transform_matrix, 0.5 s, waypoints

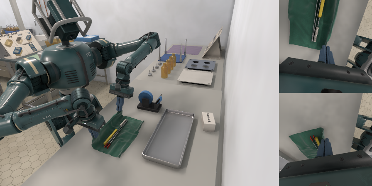R 407 -172 943, -17 21 -96, -96 -26 11, 2. L 352 28 942, -4 -26 -96, -96 -26 11, 2. Base. Camera 933 -485 1440, -57 67 -48, 77 63 -5
right matrix: 0.227 -0.959 -0.171 0.407 -0.942 -0.261 0.210 -0.172 -0.246 0.113 -0.963 0.943; gripper: 0.002
left matrix: 0.283 -0.958 -0.038 0.352 -0.928 -0.263 -0.265 0.028 0.243 0.110 -0.964 0.942; gripper: 0.002
base: 0.000 0.000 0.000

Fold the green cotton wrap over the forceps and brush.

right matrix: 0.196 -0.936 -0.293 0.454 -0.950 -0.255 0.179 -0.160 -0.242 0.244 -0.939 0.939; gripper: 0.004
left matrix: 0.315 -0.935 -0.163 0.397 -0.918 -0.257 -0.301 0.040 0.240 0.244 -0.940 0.938; gripper: 0.004
